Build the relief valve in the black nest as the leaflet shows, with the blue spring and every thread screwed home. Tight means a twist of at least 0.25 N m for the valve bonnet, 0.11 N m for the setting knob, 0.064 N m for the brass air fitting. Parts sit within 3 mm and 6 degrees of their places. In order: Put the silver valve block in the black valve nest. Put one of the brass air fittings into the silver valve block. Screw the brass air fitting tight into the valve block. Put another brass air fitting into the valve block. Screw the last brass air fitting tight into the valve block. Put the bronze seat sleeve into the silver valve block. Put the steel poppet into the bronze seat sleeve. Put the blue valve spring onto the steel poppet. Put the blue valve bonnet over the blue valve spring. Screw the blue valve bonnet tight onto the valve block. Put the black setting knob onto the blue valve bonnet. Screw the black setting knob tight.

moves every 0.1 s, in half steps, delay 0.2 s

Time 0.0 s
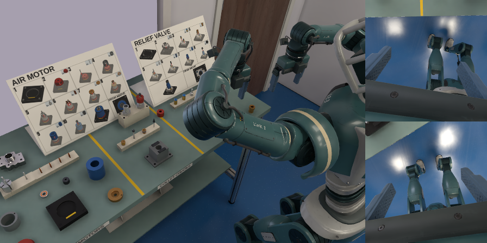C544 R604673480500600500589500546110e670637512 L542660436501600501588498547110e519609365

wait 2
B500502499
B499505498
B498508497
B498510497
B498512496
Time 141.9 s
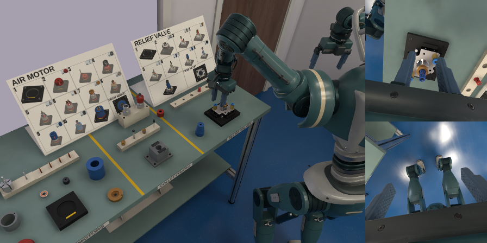C544 R655673513500600500599500511110e728636520 L546707488499600501426498568035e541598435

L482504479500462500500e502500484
L481504477500464500503e494508474
L482502479500464500500
L484502480500464500500
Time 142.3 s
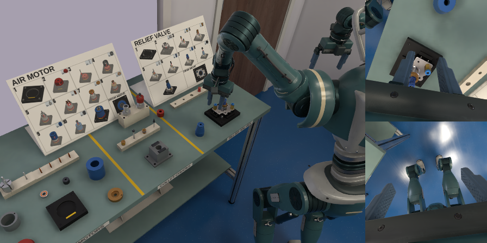C544 R655673513500600500599500511110e728637520 L543708484498600501410498544041e542598431

L482504479500462500500
L482504479500462500503
L482502479500464500500e503498488
L482504479500464500500e496504481
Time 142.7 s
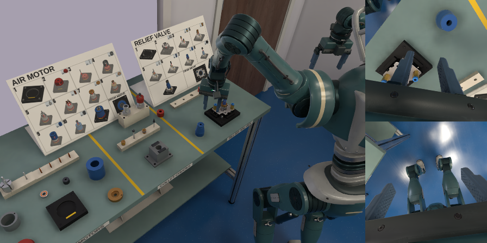C544 R655673513500600500599500511110e728636520 L539708479498600500402498518044e543596430

L483504477500462500500
L483504477498462500500
L484504480498464500500
L484506480500464500505
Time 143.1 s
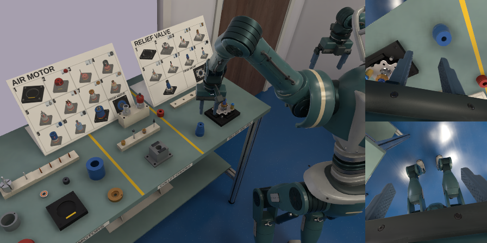C544 R655673513500600500599500511110e728636520 L535709475498600500401498490044e543596427

L482514479500462502500
L480522481500464502500
L485522484500472500500
L490516489500482500505
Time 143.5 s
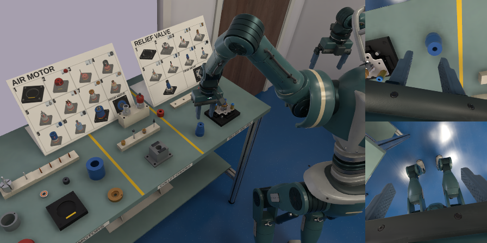C544 R655673513500600500599500511110e728636520 L531711470498600499407498463044e544595428

L495508495500492500500
L498502500500498500497
hold
L500500500
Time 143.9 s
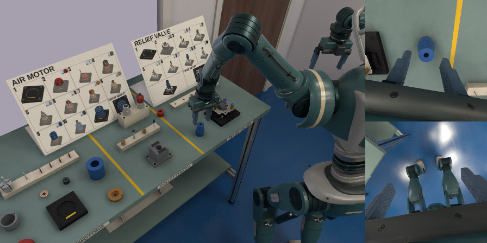C544 R655673513500600500599500511110e728636520 L530714469499600499412498453049e543596429

hold
hold
L500506500500500500497
L500512498500500500494
L499518498
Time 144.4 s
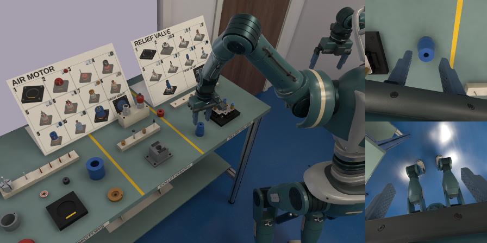C544 R655673513500600500599500511110e728636520 L530714469498600499412498453046e543596429

L500520498
L500516500
L500510502
L500506500
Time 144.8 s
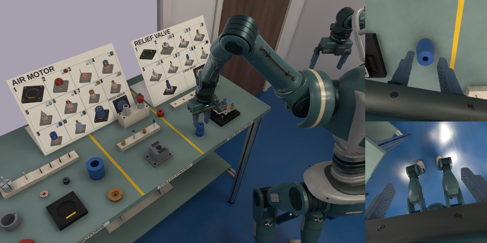C544 R655673513500600500599500511110e728636520 L530718468499600499412498453040e541598432

hold
hold
L500500500
L500500500500500500460
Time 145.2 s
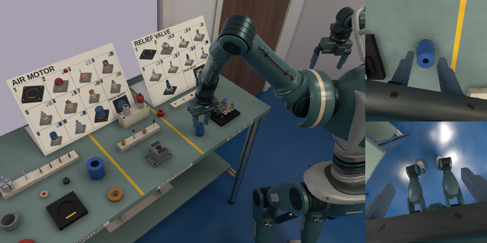C544 R655673513500600500599500511110e728636520 L529719468498600499412498453040e541599432

hold
hold
hold
hold
hold
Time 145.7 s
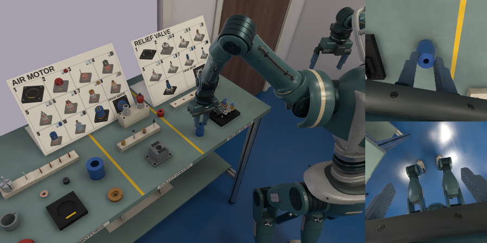C544 R655673513500600500599500511110e728636520 L529719468498600499412498453028e541599432

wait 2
L500488500500494500500
L500476500500488500500
L501464502500480500500
L505460505500474500500
L508460510500470500500e516484477
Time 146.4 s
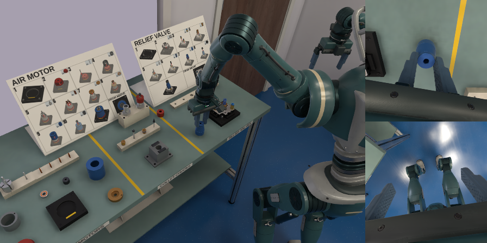C544 R655673513500600500599500511110e728636520 L529717468499600499414498449027e542597431

L509462513500464500500e508494467
L510464511500462500500e506498465
L512464511500462500500e506500466
L513462513500462500500e504502468
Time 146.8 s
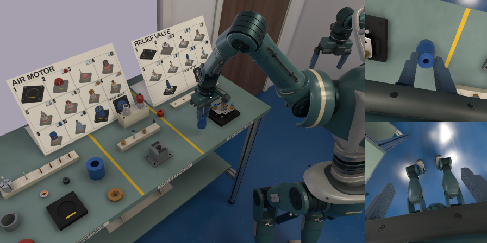C544 R655673513500600500599500511110e728636520 L531708470499600499428498431027e546593426

L513464513500462500500e499504469
L516474518500462500500e493510478
L521484524500460500500e486516488
L524490528500460500500e483522496
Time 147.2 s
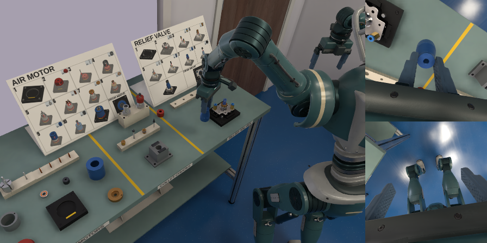C544 R655673513500600500599500511110e728636520 L534700473499600498453498412027e546594418

L524492530500462500500
L524494530500462498500e491506519
L524492530500462500500e487510513
L524492530500462500500
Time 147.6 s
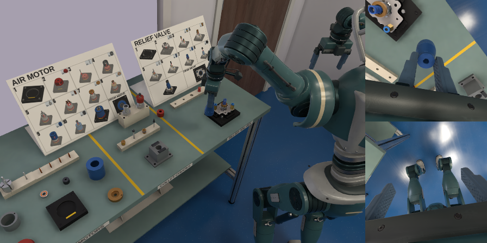C544 R655673513500600500599500511110e728637520 L538698479499600498477498403027e544596419

L524492530500462500500
L524492530502462500500e502494527
L525492531502462500500e493506519
L524492528500460498500
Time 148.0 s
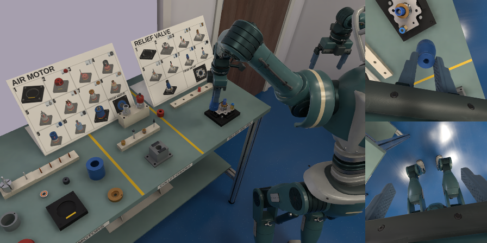C544 R655673513500600500599500511110e728636520 L544696486500600498509498400027e543596425

L524492528500460498500e504496528
L526494529500462500500e496504526
L526498529500462500500
L526502529500462500500e506496536
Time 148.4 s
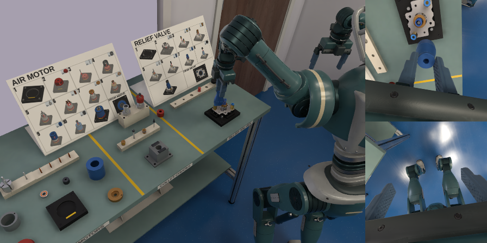C544 R655673513500600500599500511110e728636520 L549694492501600498537498407027e542597431

L526502529500464500500
L521502524500472500500e506496528
L513500515502480499500
L506500508502490499500
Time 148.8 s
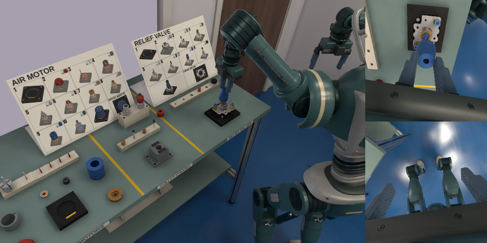C544 R655673513500600500599500511110e728636520 L554695498501600498561498421027e544596438

hold
hold
hold
L499504498500492500500
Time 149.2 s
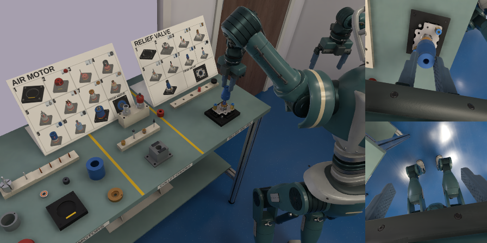C544 R655673513500600500599500511110e728636520 L555695500502600499566498425027e544596439

L499510498500484500500
L500516498498478500500e503500513
L500520500498474500500
L500522500500474502500
